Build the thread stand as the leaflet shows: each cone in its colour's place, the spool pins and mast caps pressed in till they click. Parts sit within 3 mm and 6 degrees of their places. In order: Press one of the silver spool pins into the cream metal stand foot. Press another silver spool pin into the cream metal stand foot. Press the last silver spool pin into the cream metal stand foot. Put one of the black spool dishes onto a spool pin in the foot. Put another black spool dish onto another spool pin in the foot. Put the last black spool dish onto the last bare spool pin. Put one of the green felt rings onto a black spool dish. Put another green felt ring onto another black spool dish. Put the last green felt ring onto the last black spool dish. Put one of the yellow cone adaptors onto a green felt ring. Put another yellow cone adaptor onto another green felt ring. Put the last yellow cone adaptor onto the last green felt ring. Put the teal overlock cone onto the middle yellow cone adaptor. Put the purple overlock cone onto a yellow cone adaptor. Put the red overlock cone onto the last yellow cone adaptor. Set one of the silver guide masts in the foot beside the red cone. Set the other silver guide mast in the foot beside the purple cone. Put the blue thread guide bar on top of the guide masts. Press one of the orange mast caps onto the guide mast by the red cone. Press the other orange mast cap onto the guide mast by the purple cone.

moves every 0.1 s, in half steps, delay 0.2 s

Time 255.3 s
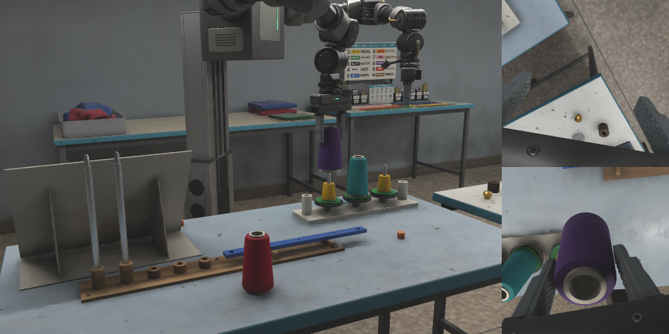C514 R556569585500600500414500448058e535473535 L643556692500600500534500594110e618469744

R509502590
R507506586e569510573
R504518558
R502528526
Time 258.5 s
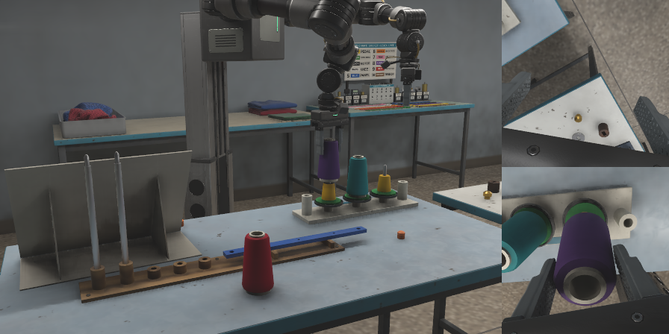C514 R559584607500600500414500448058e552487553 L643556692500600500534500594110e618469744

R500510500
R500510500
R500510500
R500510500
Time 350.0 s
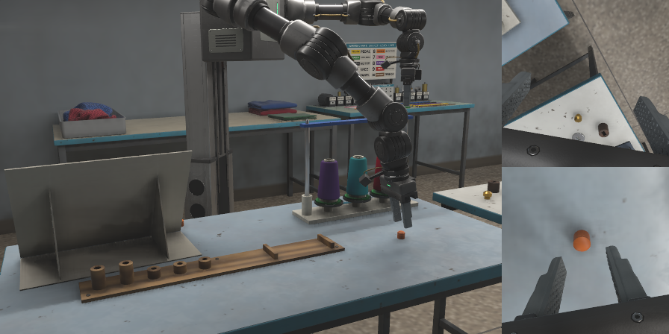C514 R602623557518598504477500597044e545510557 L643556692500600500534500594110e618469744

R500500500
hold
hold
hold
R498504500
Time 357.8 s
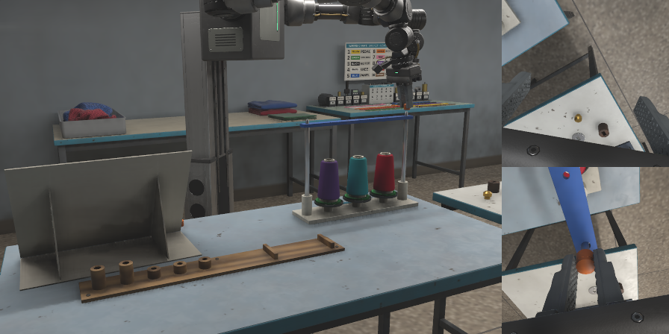C514 R625553635518598508461500592019e572463589 L643556692500600500534500594110e618469744

R498500500
R498502502
R498504502
R498504500
R498504500
hold
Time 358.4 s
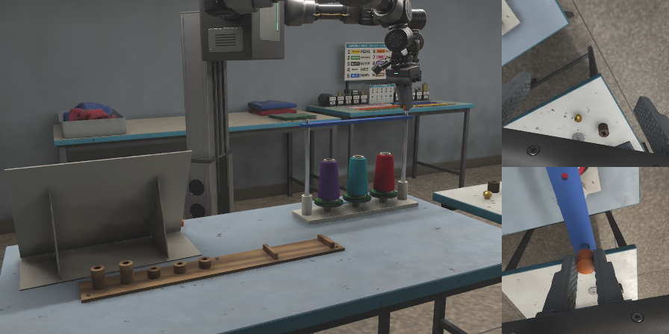C514 R624553635518598508461500592019e572464589 L643556692500600500534500594110e618469744

R500502498
R502504498
R502506498
R500504500
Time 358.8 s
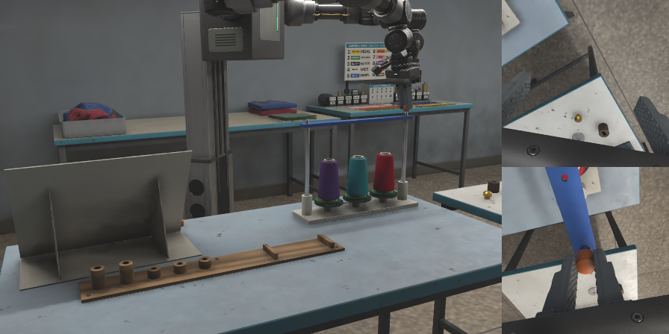C514 R625554635518598508461500592019e572465589 L643556692500600500534500594110e618469744

R500504500
R498504500
R498504500
R500504500
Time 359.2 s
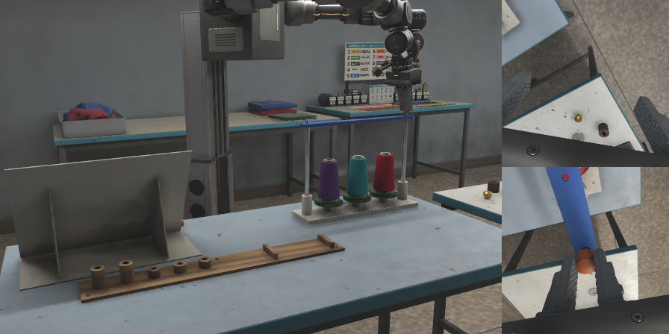C514 R625555635518598508461500592019e572465589 L643556692500600500534500594110e618469744

R500504500
R498504500
R498506500
hold
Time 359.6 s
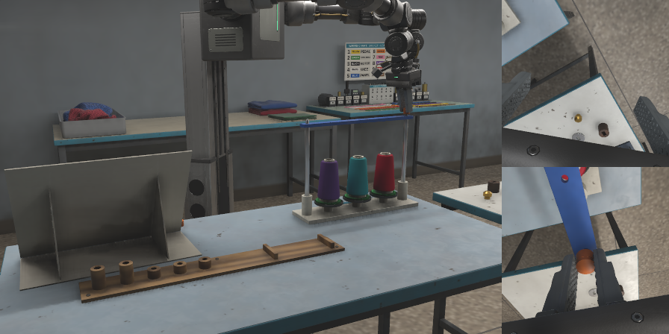C514 R625556635518598508461500592019e572466589 L643556692500600500534500594110e618469744

R498504500
R498504500
R500506500
hold
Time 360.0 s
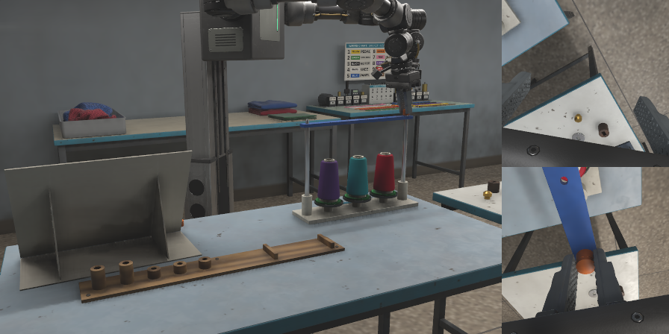C514 R624557635518598508461500592019e572467589 L643556692500600500534500594110e618469744

R500506500
R502508500
R500500500
hold
hold
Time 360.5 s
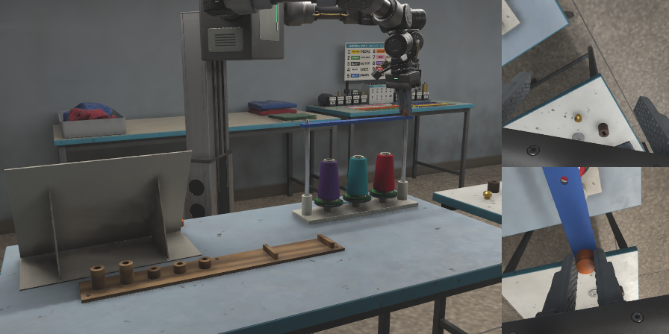C514 R624557635518598508460500592019e572467590 L642556692500600500534500594110e618469744

hold
hold
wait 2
R500504500
R500510500
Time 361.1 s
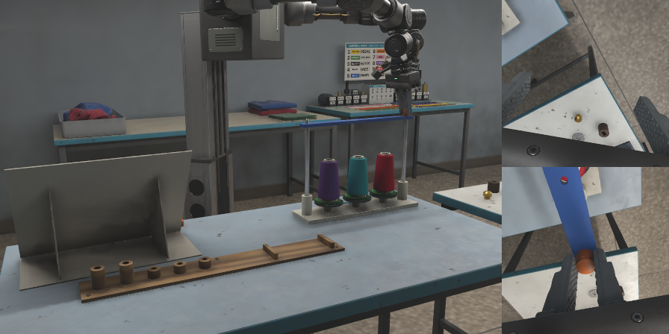C514 R625557635518598508461500592019e572467590 L643556692500600500534500594110e618469744

R500514500
R500518498
R500518498500500502500
R500520498
hold
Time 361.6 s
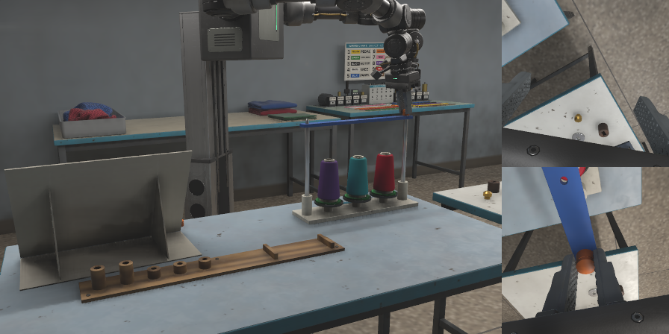C514 R624557636518598508461500592019e572467590 L642555692500600500534500594110e618469744

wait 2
R502508498
R502512498
R502510500
R498506500
R498502500
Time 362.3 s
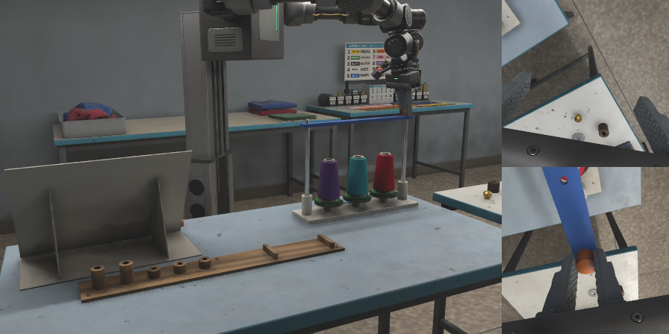C514 R625557635518598508461499592019e572467590 L642556692500600500534500594110e618469744

R500498500
hold
hold
hold
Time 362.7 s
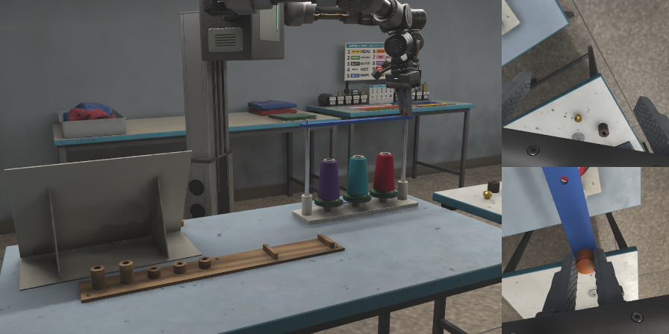C514 R625557636517598508461500592019e572467590 L643556692500600500534500594110e618469744

hold
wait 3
R500498498500500500526
hold
hold
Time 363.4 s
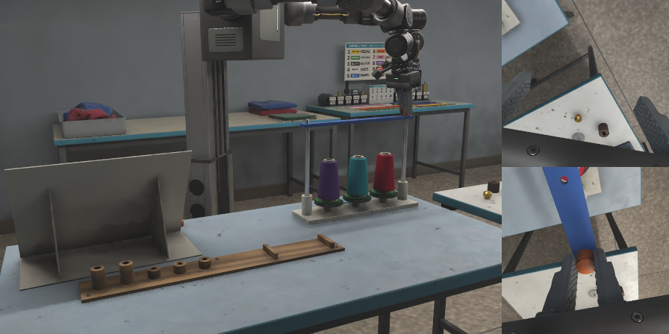C514 R625557635517598508461500592020e572467590 L643556692500600500534500594110e618469744

R498500500
hold
hold
hold
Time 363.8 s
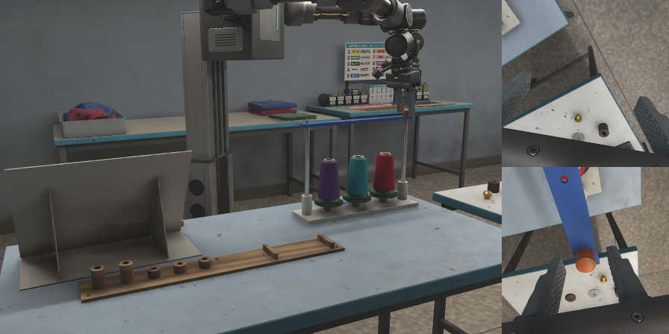C514 R625557635517598508461500592045e572467590 L643556692500600500534500594110e618469744

hold
R498478500
R497460496
R496460466498498502500
R492472432499496504500
R492490406499496504500
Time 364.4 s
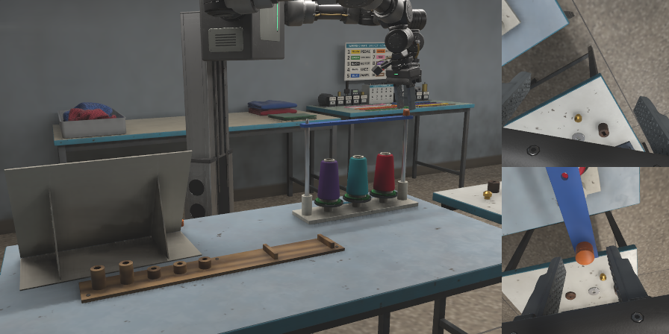C514 R624552635517598508460500592045e571463587 L643556692500600500534500594110e618469744

R488504393497494505500e477488437
R474514395497494507500e472492434
R459518404497492507500e468500430
R446526412497492507500e463506429
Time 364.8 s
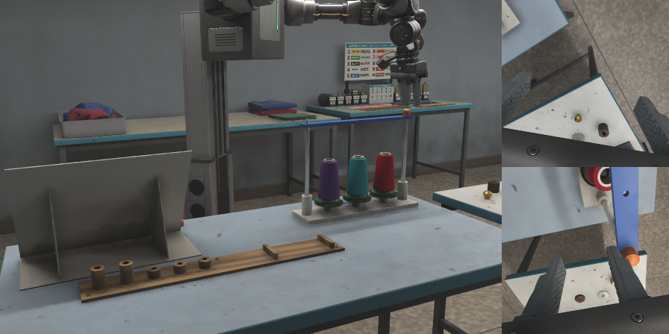C514 R622550614514599507457500590045e566460573 L643555692500600500534500594110e618469744

R441526419497492505500
R436530422495492507500
R430530423495492507500
R427530427497492507500
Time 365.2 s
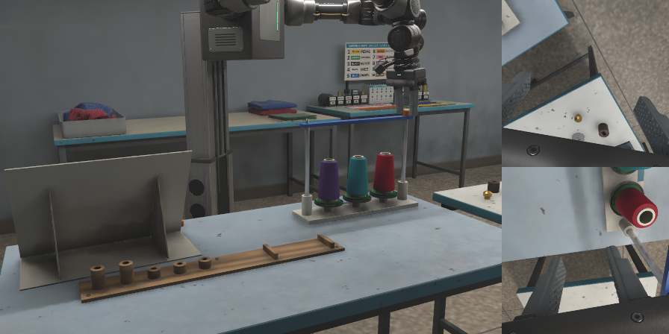C514 R611555595509599505452500587045e558462558 L643556692500600500534500594110e618469744

R428528433497492507500
R426530434497492507500e453504449
R422530438497492507500
R421530445495490505500
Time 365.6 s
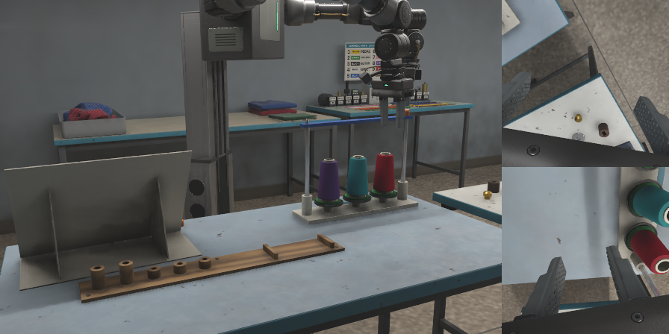C514 R593563578504600502446500584045e547464545 L643556692500600500534500594110e618469744

R418534451495490505500
R409536457497492505500
R404536462499492504500
R402536470499492504500e441516462
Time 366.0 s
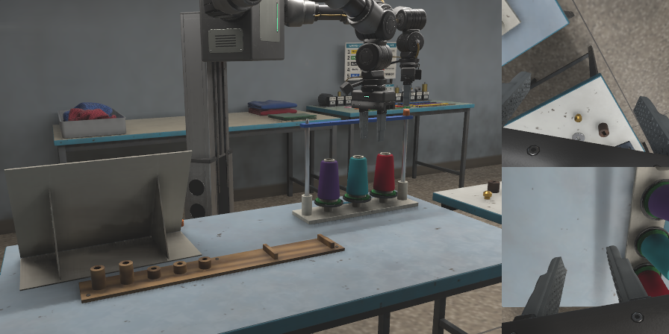C514 R577569568500600500440500580045e535467535 L643556692500600500534500594110e618469744

R403534478498492502500e441516466
R406536484498492502500e433536467
R408538485496492503500e434542471
R409538487496492503500
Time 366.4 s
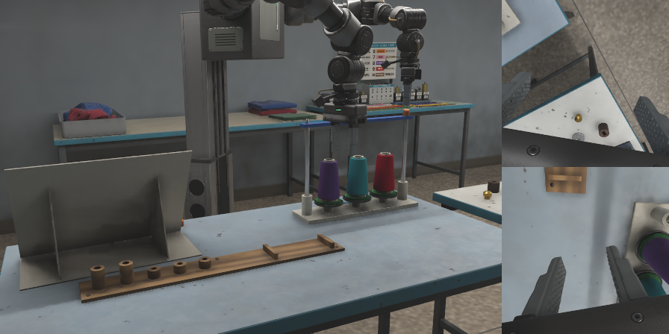C514 R556577562498600499436500576045e521473527 L642556692500600500534500594110e618469744

R405542492498494502500e435538479
R404538496498494502500e428542480
R400538499498492502500
R403536505498492502500
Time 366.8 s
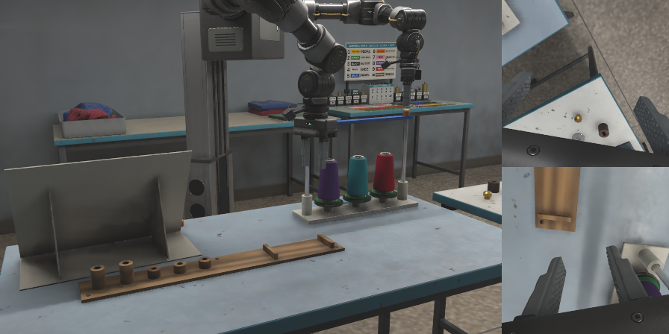C514 R536586560497600497432500573045e507481522 L643556692500600500534500594110e618470744

R402538511498492502500
R404538521496492503500e441540498
R405540529496494503500e450542505
R409538536498494502500e465540506
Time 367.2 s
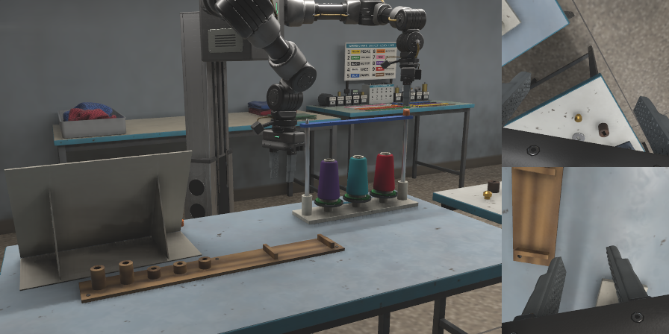C514 R515594561495600495427500568045e494489520 L643556692500600500534500594110e618469744

R412534544498494502500e465546508
R413530550498494502500e460552513
R414528551496494503500e462548517
R414530551496494503500e463548519
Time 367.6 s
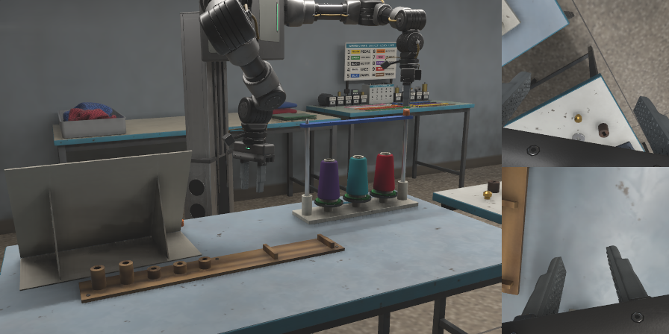C514 R495602569493599492424500565045e486499522 L643556692500600500534500594110e618469744

R415532551498494502500e454546518
R413534550498494502500e440542518
R412532546498494502500e421538524
R413526535498494500500e405532529
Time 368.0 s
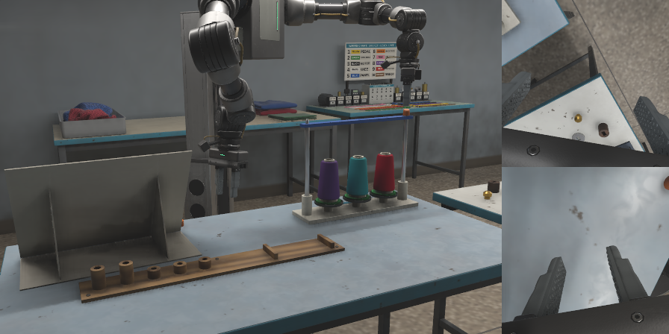C514 R477609581492599490421500562045e476509527 L643556692500600500534500594110e618469744

R415522527498494500500e404530533
R414520517498494500500e413532539
R409524516498494500500e433538544
R431532510498494498500e464534537
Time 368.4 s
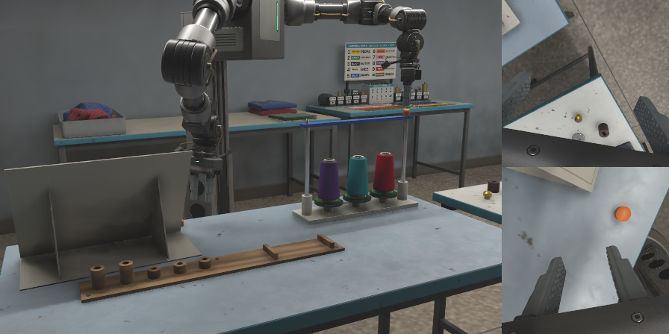C514 R457615588490599487419499558045e457516534 L642556692500600500534500594110e618469744

R468540503
R492532501
R500514500500500500500
hold
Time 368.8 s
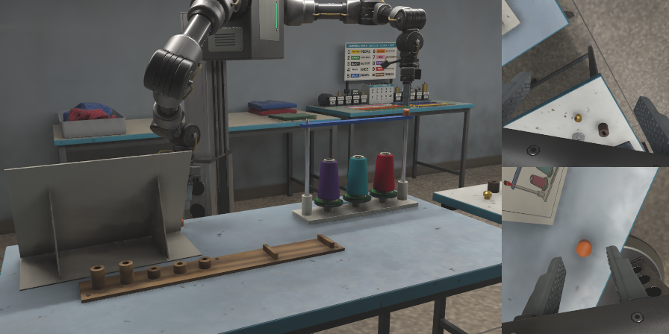C514 R445622590490599486417500556045e453522539 L642556692500600500534500594110e618469744

hold
hold
R502504500
R504510497
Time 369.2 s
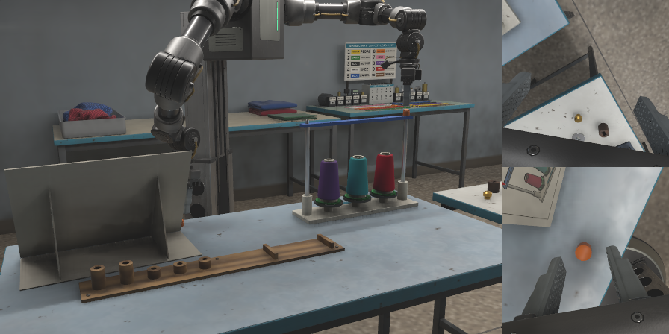C514 R445623590490599486417500556045e453522539 L643556692500600500534500594110e618469744

R503514495
R503518495
R501520496
R498520498
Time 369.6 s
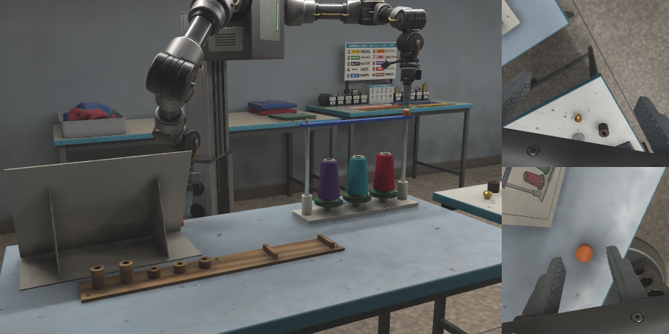C514 R445625589490599486417500556045e454523539 L643556692500600500534500594110e618469744

R498522500
R500522502
R500516500
R500510498
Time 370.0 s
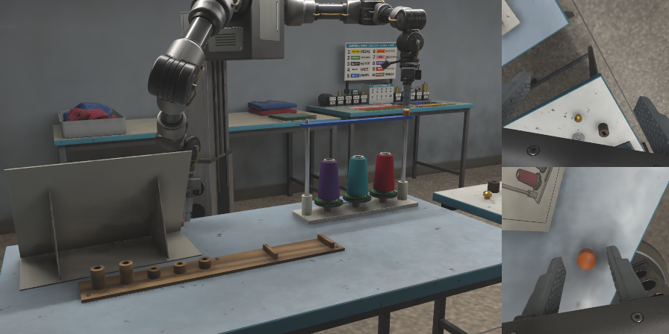C514 R445630589490599486417500556045e454525541 L643556692500600500534500594110e618469744

R500506498
hold
hold
hold
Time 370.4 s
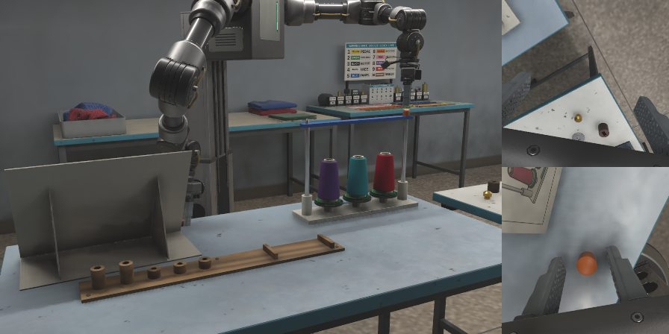C514 R445632588490599486417500556045e455525541 L643556692500600500534500594110e618469744

hold
R500500500500500500460
R500500500500500500460
R500500500500500500460
R500500500500500500473
hold
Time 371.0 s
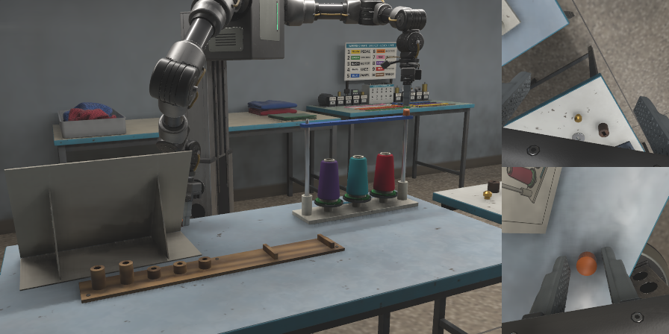C514 R445632588490599486417500556021e455525541 L643556692500600500534500594110e618469744

hold
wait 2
R500480500
R504458499
R524446496500504500500
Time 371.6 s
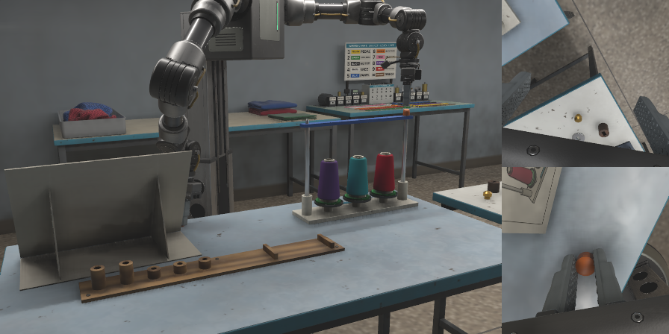C514 R445630589490599486417500556019e454524541 L643556692500600500534500594110e618469744

R548444496500506500500
R568454492500508500500e525470469
R579466488500508500500e538472471
R580470482500508500500e552474471
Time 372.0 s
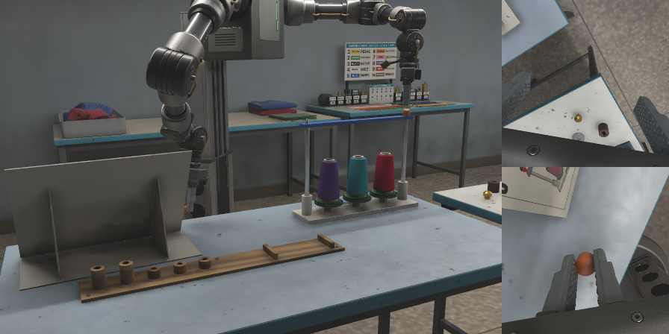C514 R457618587490599487420500560019e456517535 L642556692500600500534500594110e618469744

R575470477500508500500e571478474
R572470471500508502500e581486478
R575468463500508502500e580488484
R577468454498510502500e575484485
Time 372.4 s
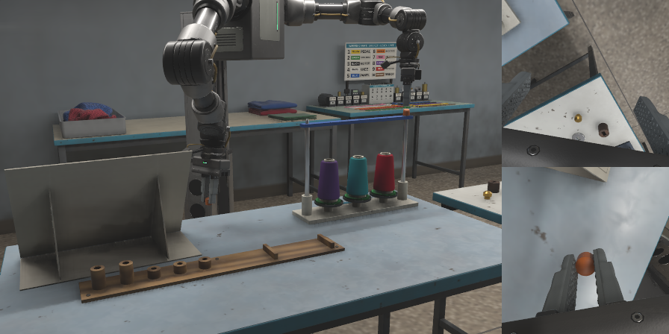C514 R471612583490599488423500563019e469513529 L643556692500600500534500594110e618469744

R581466450498510502500
R582466447498510502500
R580468448498510502500
R581470450498510500500
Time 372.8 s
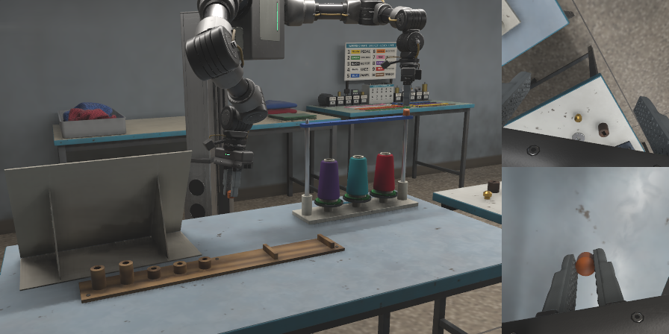C514 R489605573489599488427500568019e482507526 L643556692500600500534500594110e618469744

R583468453498508500500
R586462457500508500500
R587456461500510500500e545464492
R584454469500510500500e558454494
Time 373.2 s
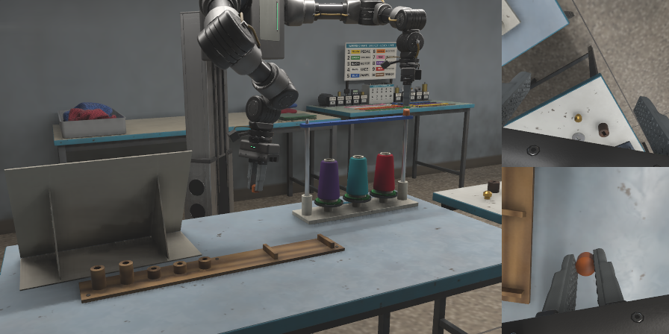C514 R507597563488599489432500573019e490500523 L643556692500600500534500594110e618469744

R583454477500508500500e571446498
R584452483500508500500e578440503
R584450492498510500500e581438508
R585448498498510500500e575444513
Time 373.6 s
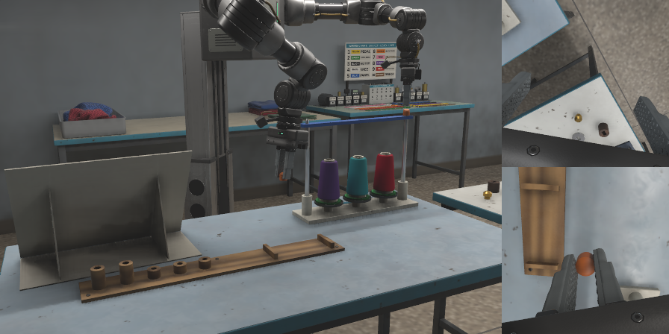C514 R525587557487599490437500578019e503488522 L643556692500600500534500594110e618469744

R584446504500508502500e574444518
R577442511500508502500e570438520
R569432523500510500500e567432525
R551428536500508500500e557432525
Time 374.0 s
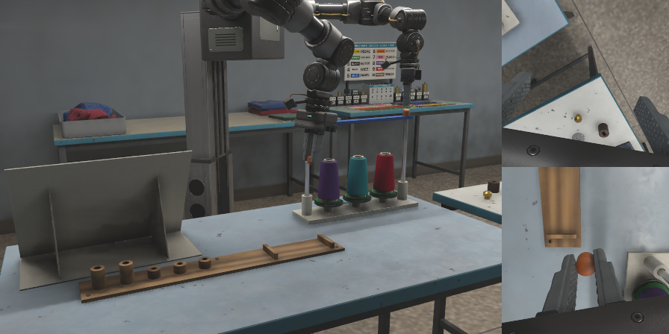C514 R543575558486599491443500582019e520475526 L643556692500600500534500594110e618469744

R527426550500506500500e549430528
R507428562500504500500e541436525
R494430568e542432533
R486438573500502500500e545436539
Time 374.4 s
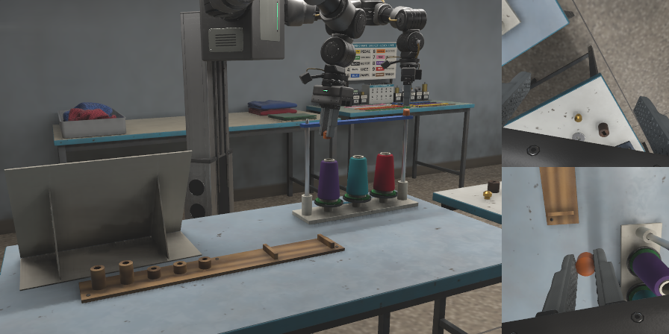C514 R550560568486599491447500585019e530461532 L643556692500600500534500594110e618469744

R477452581e548456542
R471470588500502502500e555478549
R465484591e563492558
R465496581e561502557
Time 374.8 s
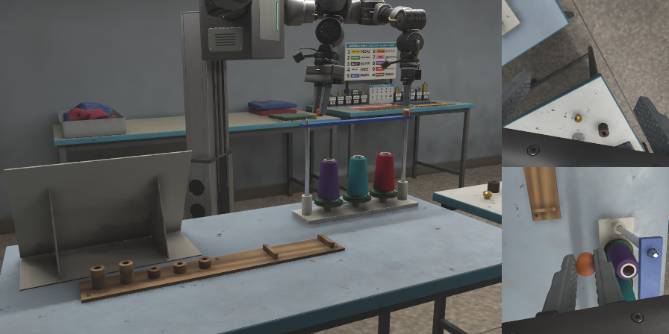C514 R546549585486599490448501586019e541451541 L643556692500600500534500594110e618469744

R476508559e548510544
R488512535
R494508513
R498504500502500500500
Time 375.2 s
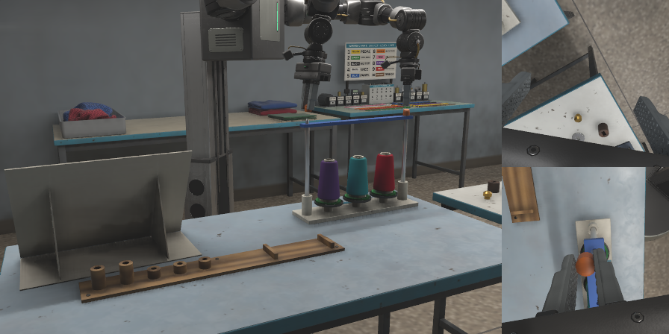C514 R540549598485598491448500586019e552452552 L643556692500600500534500594110e618469744

hold
R500500500
hold
hold
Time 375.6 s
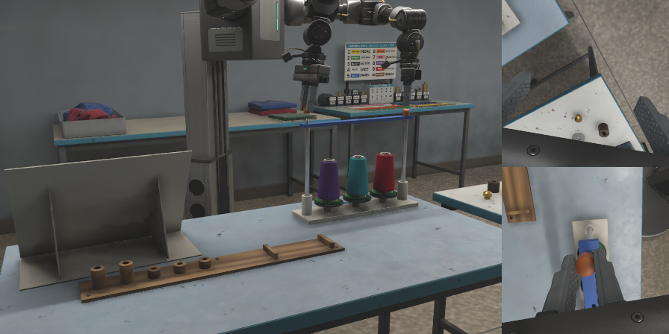C514 R540550598485599491448500586019e552452552 L643556692500600500534500594110e618469744

hold
hold
R500504500
R502508502
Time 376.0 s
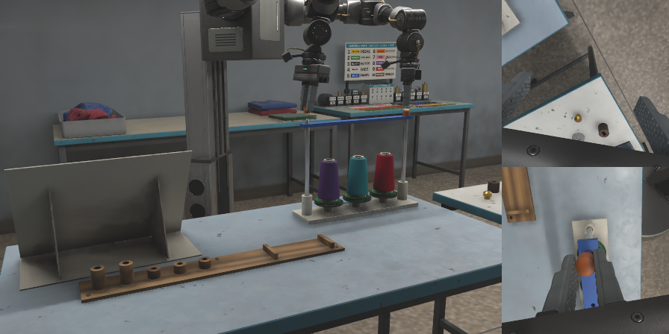C514 R540550599485599491448500586019e552452552 L643556692500600500534500594110e618469744

R503510504
R501512504
R498512502
R498510500
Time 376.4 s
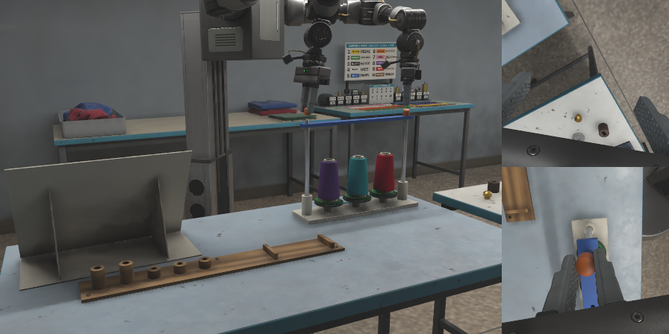C514 R541552599485599491448500586019e553455552 L643556692500600500534500594110e618469744

hold
hold
hold
hold
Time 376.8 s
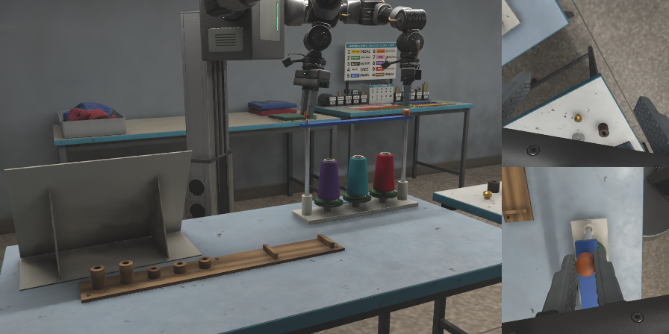C514 R540553599485599491448500586019e553456552 L643556692500600500534500594110e618469744

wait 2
R498504500
R498506502
R500504502
R500504502
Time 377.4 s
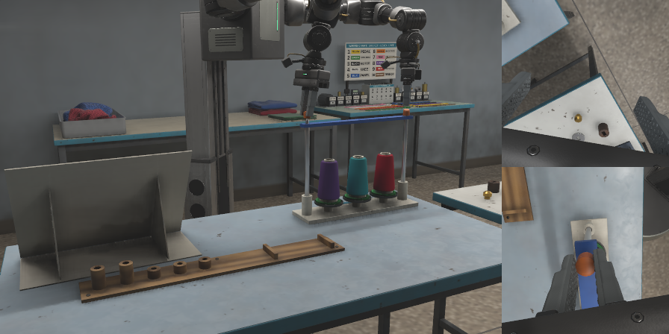C514 R540554599485599491448500586019e553457553 L643556692500600500534500594110e618469744

R500506502
hold
R500504498
R500504498
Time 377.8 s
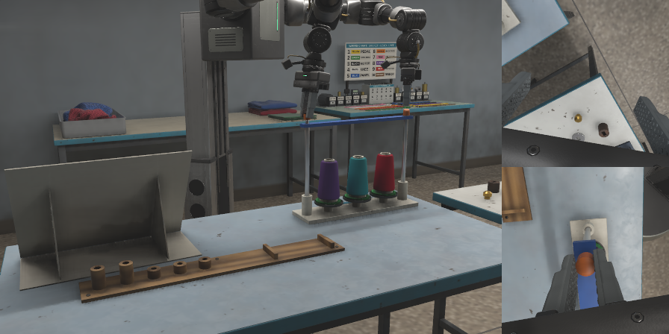C514 R540555600485599491448500586019e554458553 L643556692500600500534500594110e618469744

R500506500
hold
R500504500
R500504500
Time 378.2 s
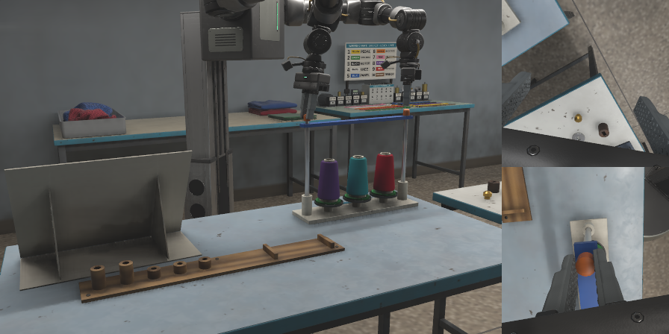C514 R540556599485599491448500586019e554459553 L643556692500600500534500594110e618469744

R500504500
R500504500
R500506500
hold
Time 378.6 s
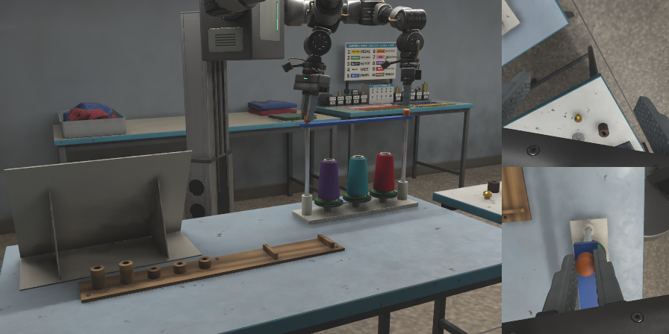C514 R541557599485599491448500586019e554460553 L643556692500600500534500594110e618469744

R498504502
R498506502
hold
R500500500
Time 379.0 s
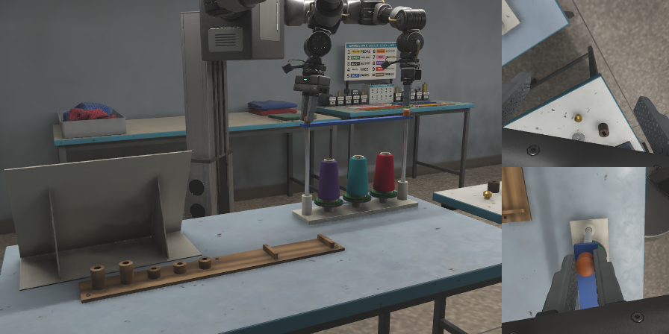C514 R541558600485598491448500586019e554460553 L643556692500600500534500594110e618469744

hold
hold
hold
hold
